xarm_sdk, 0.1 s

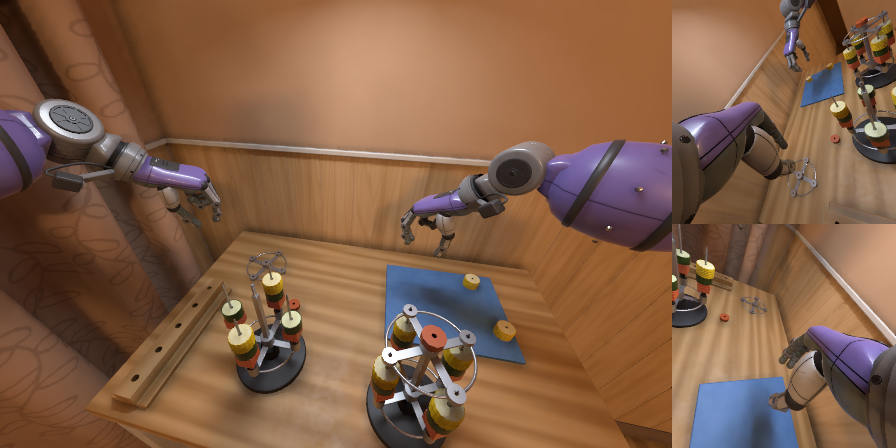R 517 -185 202, 0 0 -100, 71 70 0, 50, tips 15 15 124, 23 79 125, 6 79 125, -10 40 66. L 524 261 261, 13 -10 -99, -36 92 -14, 10, tips 15 -29 124, 15 -65 125, 7 -43 74, -10 -40 66. Base. Camera 115 0 533, 82 0 -57, 0 -100 0
right.set_servo_cartesian([516.7, -184.6, 202.5, -179.8, -0.2, 134.5])
right.set_gripper_position(439)
right.move_thumb(14.6, 14.5, 124.4)
right.move_index(23.5, 78.8, 125.5)
right.move_middle(6.4, 79.5, 124.9)
right.move_ring(-9.9, 40.2, 65.6)
left.set_servo_cartesian([524.1, 261.5, 261.3, -171.9, 4.9, -158.0])
left.set_gripper_position(85)
left.move_thumb(15.0, -29.4, 124.3)
left.move_index(15.2, -64.7, 125.5)
left.move_middle(6.5, -43.3, 74.0)
left.move_ring(-9.8, -40.3, 66.1)
base.move(0.0, 0.0, 0.0)

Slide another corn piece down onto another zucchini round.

right.set_servo_cartesian([528.1, -225.9, 188.0, -180.0, 0.1, 132.0])
right.set_gripper_position(435)
right.move_thumb(14.7, 14.3, 124.4)
right.move_index(23.5, 79.5, 125.4)
right.move_ring(-9.8, 40.2, 65.7)
left.set_servo_cartesian([524.1, 261.2, 261.3, -171.9, 4.9, -158.0])
left.move_thumb(15.1, -28.6, 125.0)
left.move_index(15.2, -64.8, 125.1)
left.move_middle(6.5, -43.4, 74.2)
left.move_ring(-9.9, -40.3, 65.5)
